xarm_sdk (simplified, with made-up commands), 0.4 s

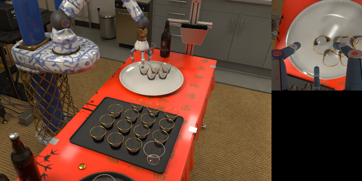R 429 245 105, 0 -1 -100, 100 -1 0, 99, tips 0 -58 147, 50 29 146, -50 29 147. Base. Camera 913 -1038 865, -30 75 -58, 92 38 1
arm.set_servo_cartesian([428.7, 245.4, 104.6, 180.0, 0.4, 89.2])
arm.set_gripper_position(595)
arm.move_thumb(0.0, -57.7, 146.5)
arm.move_index(49.7, 29.3, 146.2)
arm.move_middle(-50.2, 28.7, 146.8)
base.move(0.0, 0.0, 0.0)

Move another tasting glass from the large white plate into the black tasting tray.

arm.set_servo_cartesian([428.3, 266.3, 94.5, 179.9, -0.1, 89.5])
arm.set_gripper_position(598)
arm.move_thumb(0.0, -58.4, 147.2)
arm.move_index(50.0, 29.4, 146.2)
arm.move_middle(-50.5, 28.8, 146.8)
